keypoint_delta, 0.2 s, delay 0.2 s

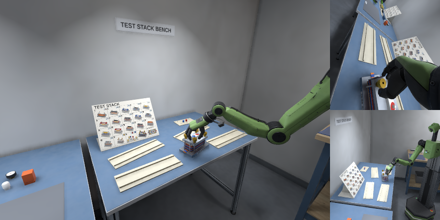R 178 438 783, 1 96 28, -100 0 2, 36, tips 15 21 124, 24 72 125, 6 72 126, -10 40 66. Base. Camera 559, 0 32 95, 100 -1 0

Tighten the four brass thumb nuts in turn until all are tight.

R500510499504499501495499500t500500500i500500500m500500500r500500500 B500500500
